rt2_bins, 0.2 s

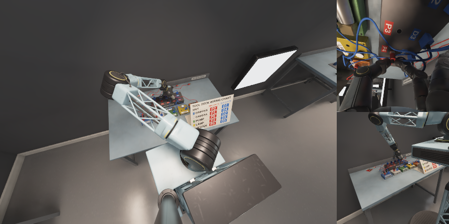R 698 -180 960, 5 -50 -87, 100 9 0, 6, tips 0 -16 176, 30 120 161, 0 13 178, -30 120 162. Camera 3 177 1887, 49 -21 -85, -40 -92 0

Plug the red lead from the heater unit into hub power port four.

0 128 128 127 128 128 128 239 128 127 128 128 129 128 128 129 129 128 126 130
